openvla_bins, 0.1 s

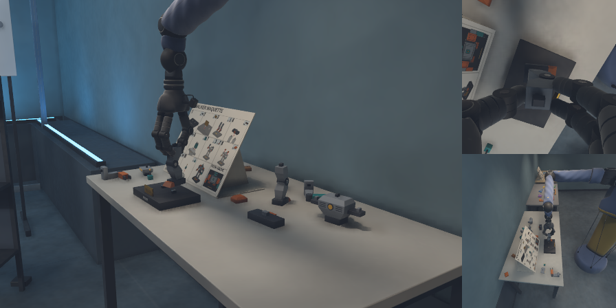R -172 -18 1327, -2 98 19, -60 14 -79, 27, tips 0 -25 175, 15 25 177, -15 24 178. Base. Camera 437, 0 -98 -21

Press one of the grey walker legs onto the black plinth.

125 129 131 129 140 131 20 128 128 128 128 128 128 128 128 128 128 128 128
